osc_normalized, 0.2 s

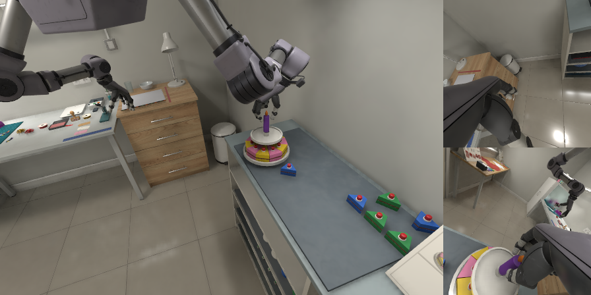R 305 -375 196, 0 0 -100, -53 85 0, 29, tips 15 25 125, 22 69 125, 5 69 126, -11 40 66, -27 38 60. L 167 305 212, -33 4 -94, -94 5 34, 96, tips 15 12 123, 26 -105 124, 5 -106 125, -16 -106 122, -40 -102 103. Base. Camera -419 -599 604, 69 43 -58, 46 -88 -11

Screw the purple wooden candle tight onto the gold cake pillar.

[-0.002, -0.001, -0.001, 0.001, 0.001, -0.013, 0.62, 0.000, 0.030, 0.000, 0.001, -0.023, 0.004, 0.000, -0.031, 0.000, 0.000, 0.000, 0.000, 0.000, 0.000, 0.000, 0.000, 0.000, 0.000, 0.000, 0.000, 0.000, -1.00, 0.000, 0.000, 0.000, 0.000, 0.000, 0.000, 0.000, 0.000, 0.000, 0.000, 0.000, 0.000, 0.000, 0.000, 0.000, 0.000, 0.000, 0.000]
